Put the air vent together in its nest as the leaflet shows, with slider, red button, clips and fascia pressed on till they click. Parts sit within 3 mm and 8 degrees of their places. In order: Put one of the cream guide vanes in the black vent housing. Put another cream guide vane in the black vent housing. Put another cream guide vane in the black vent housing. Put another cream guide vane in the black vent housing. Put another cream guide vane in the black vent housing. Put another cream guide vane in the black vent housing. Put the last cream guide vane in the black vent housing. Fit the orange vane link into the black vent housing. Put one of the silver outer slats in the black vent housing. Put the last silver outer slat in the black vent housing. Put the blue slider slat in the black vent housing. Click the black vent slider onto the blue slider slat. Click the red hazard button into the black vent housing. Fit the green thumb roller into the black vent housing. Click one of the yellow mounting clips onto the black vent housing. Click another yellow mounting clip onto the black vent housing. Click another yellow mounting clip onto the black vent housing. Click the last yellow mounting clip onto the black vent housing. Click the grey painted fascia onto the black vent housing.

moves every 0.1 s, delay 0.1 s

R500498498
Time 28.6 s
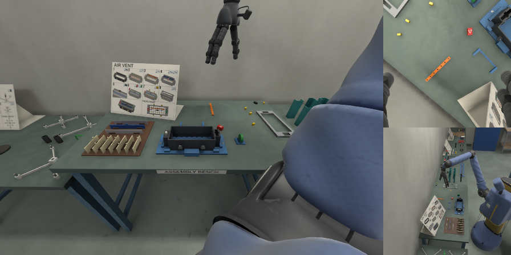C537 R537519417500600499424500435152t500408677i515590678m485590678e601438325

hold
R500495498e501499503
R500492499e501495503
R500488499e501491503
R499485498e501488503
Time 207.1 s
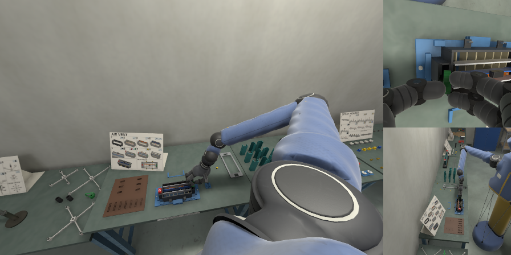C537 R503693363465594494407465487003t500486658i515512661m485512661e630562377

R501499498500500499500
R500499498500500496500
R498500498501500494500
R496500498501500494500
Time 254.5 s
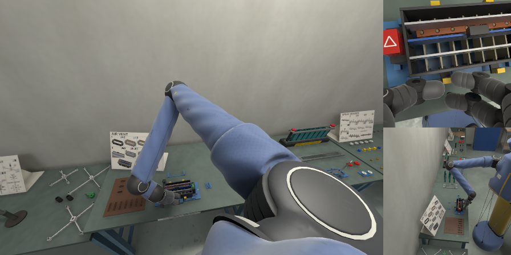C537 R468701340513595529599487496003t500485659i515514661m485508658e483554397

R499502498
R499503498
hold
R500500499
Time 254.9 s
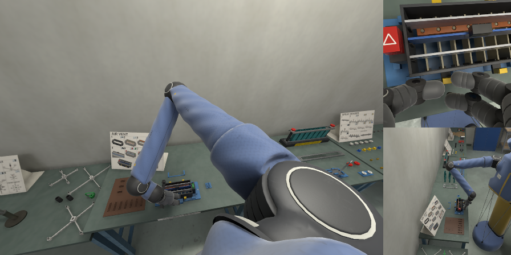C537 R468703340514595529599487497003t500485659i515514661m485508658e483555397

hold
hold
R500499498501499500500
R501501498502499501500t500505498i500491495m500498500
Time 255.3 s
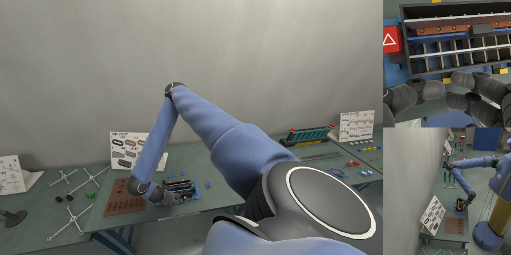C537 R468703340513595529599487497003t500485659i515514661m485508658e482555396

R501502498502499502500t500507497i500490494m500497499
R501503498502499502500
R500503498
R500504498i500489494
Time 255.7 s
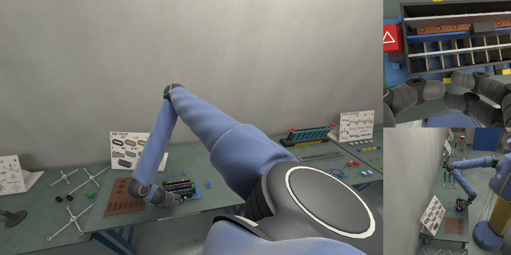C537 R468704340511594531599490498002t500486659i515514660m485505658e481557396

R500505499
R500506499
R500506499
hold
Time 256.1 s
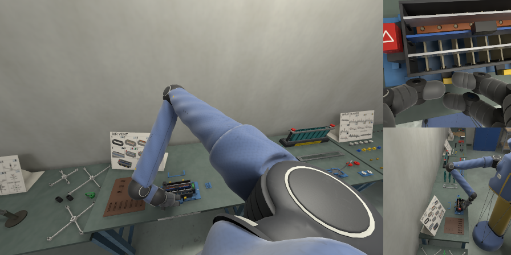C537 R468705340511594532599490498002t500486658i515515660m485505658e480558396

R500505500t500508496i500490497
hold
hold
R500502499t500506497i500492498
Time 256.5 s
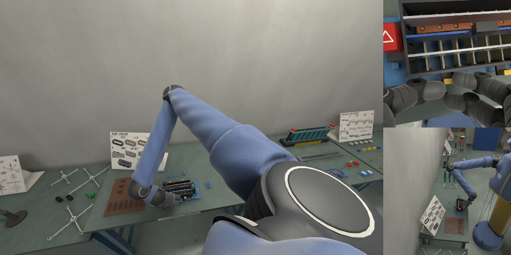C537 R468705340511594532599489498002t500486658i515516659m485505658e480558396

R500499499t500502499i500497500
R500498499t500499500i500501500m500501500
R501495499t500497500i500502499m500502500
R501484498t500496500i500504499m500504500
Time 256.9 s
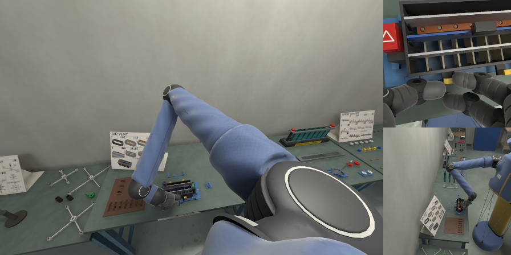C537 R468704340511594531599489498003t500485658i515516660m485506658e481558396

R501473498t500494500i500506500m500508501
R504466501t500487501i500513501m500519502e513469506
R511465506499499500500t500481502i500520508m500526504e525466510
R520469513498499500500t500481509i500521517m500530516
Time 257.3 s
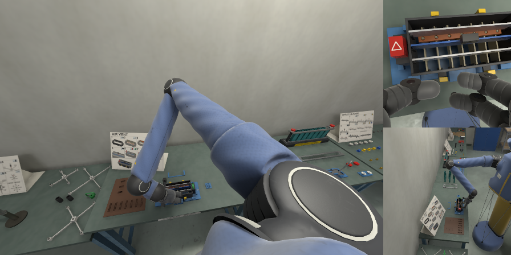C537 R470693342510595531599490499030t500473659i515529662m485523660e485547398

R531478519497499500500t500473517i500527516m500524516e560476519
R535483524497498500500t500474515i500528510m500524513e568474519
R536491523497498500500t500473509i500524503m500523506e572481517
R536495523497498501500t500483502i500516500m500521502
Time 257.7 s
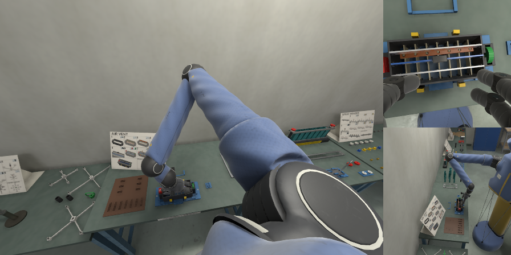C537 R483685351509596527600490502095t500441677i515562678m485555677e510536405

R535498523498498501500i500507500m500514501
R535500523498498501500t500496499
R535501523497498500500e589501501
R534502521497499501500e589501496
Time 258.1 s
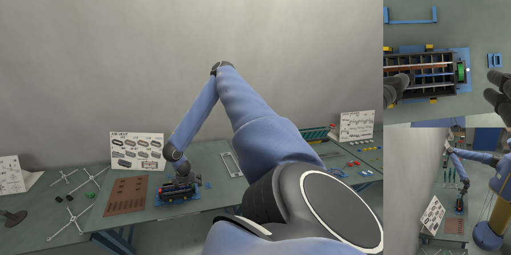C537 R498685361507597524600492505115t500431677i515569678m485568678e545535408

R533502522498499501500
R534502522498498501500
R534503522497498501500
R534502521497498501500
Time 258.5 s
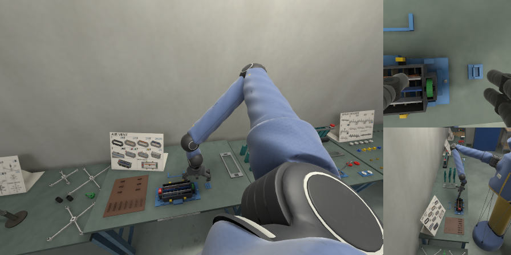C537 R512687371505598520599493508116t500430677i515569678m485569678e580538403

R533503521
R532503522498499500500
R533504522497498500500
R535505523498498501500
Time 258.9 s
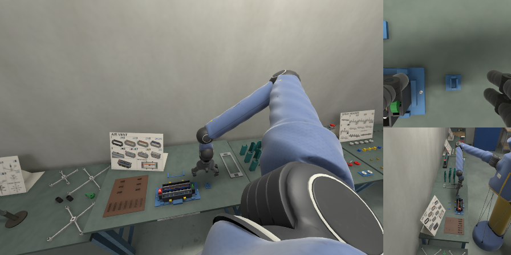C537 R525689381504599515599494511116t500430677i515569678m485569678e610544391

R539506525498498501500
R541506527497498501500
R542507529497498501500e555530453
R542508529497499500500
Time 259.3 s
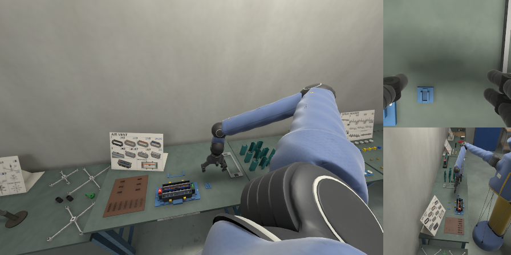C537 R542692393501599511599497514116t500430677i515569678m485569678e635554372

R543507529497499500500
R543507530497498500500e527513471
R544507529497498500500e521507477
R543508528498498500500
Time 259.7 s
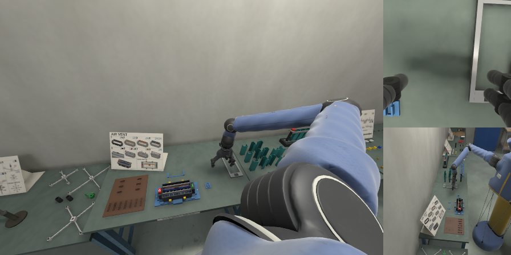C537 R560696406501600505599499517116t500430677i515569678m485569678e647561360

R542508527498498500500
R539508527498498500500
R532509522498499500500
R523510515499499500500
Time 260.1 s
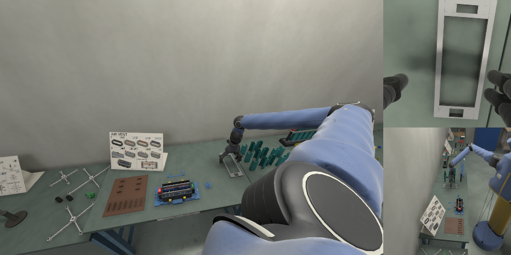C537 R576700417499600501598500520116t500430677i515569678m485569678e650561356

R513506508
hold
hold
hold
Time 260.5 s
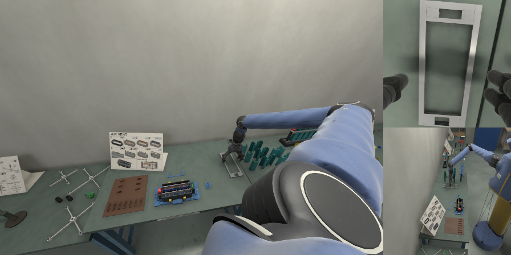C537 R580702419500600501598500520116t500430677i515569678m485569678e650561355

hold
hold
R498511498500501500500
R497521498499502500500
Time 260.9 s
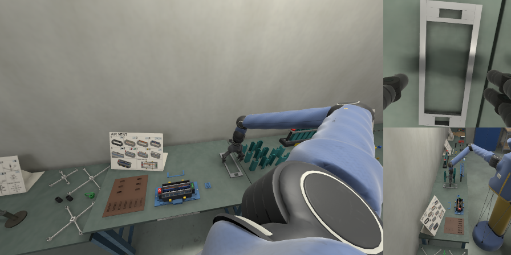C537 R580704419500600501598500520116t500430677i515569678m485569678e649561357

R498523498e485493520
R499517499e489495515
R500509498501500500500e494498508
hold
